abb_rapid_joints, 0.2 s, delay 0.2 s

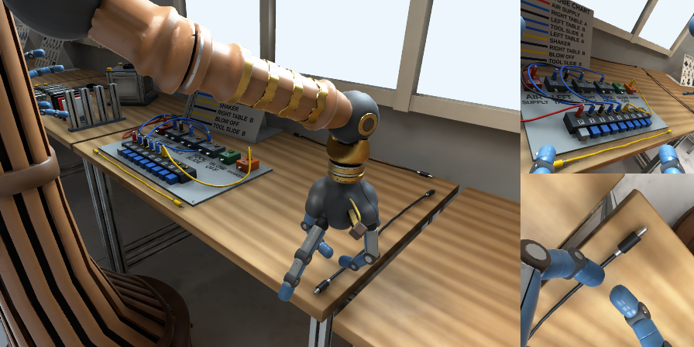R joints -58 -53 64 86 52 -67 -110, 268 -707 49, 0 1 -100, -2 100 1, 15, tips 0 -17 163, 146 0 157, 0 17 163, -146 0 158. L joints 13 -56 33 98 126 -90 34, 122 296 245, 84 -55 2, -19 -26 95, 195, tips 0 110 179, 110 0 179, 0 -109 179, -109 0 179. Torso joints 622. Camera -220 -1006 505, 63 64 -44, 72 -70 0
T_ROB_R: MoveAbsJ [-58.2,-53.0,64.4,85.9,51.6,-67.2,-110.2], vmax, fine, tool0;
T_ROB_R: g_MoveTo 15.2;
T_ROB_R: Set_thumb [0.0,-17.4,163.0];
T_ROB_R: Set_index [145.6,0.0,157.3];
T_ROB_R: Set_middle [0.3,17.3,162.9];
T_ROB_R: Set_ring [-146.0,0.0,157.6];
T_ROB_L: MoveAbsJ [12.9,-55.7,33.1,97.7,125.9,-89.8,33.6], vmax, fine, tool0;
T_ROB_L: g_MoveTo 195.4;
T_ROB_L: Set_thumb [0.0,109.8,178.6];
T_ROB_L: Set_index [110.1,0.0,178.6];
T_ROB_L: Set_middle [0.0,-109.4,179.4];
T_ROB_L: Set_ring [-109.3,0.0,179.3];
Set_torso [622.2];

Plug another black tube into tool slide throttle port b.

T_ROB_R: MoveAbsJ [-59.2,-51.6,64.1,82.6,51.1,-65.2,-111.1], vmax, fine, tool0;
T_ROB_R: g_MoveTo 14.9;
T_ROB_R: Set_thumb [0.0,-16.6,162.6];
T_ROB_R: Set_index [145.9,0.0,157.1];
T_ROB_R: Set_middle [0.3,16.7,162.5];
T_ROB_R: Set_ring [-146.2,0.0,157.5];
T_ROB_L: Set_thumb [0.0,110.3,178.7];
T_ROB_L: Set_index [110.2,0.0,178.5];
T_ROB_L: Set_middle [0.0,-109.8,179.2];
T_ROB_L: Set_ring [-109.9,0.0,179.5];
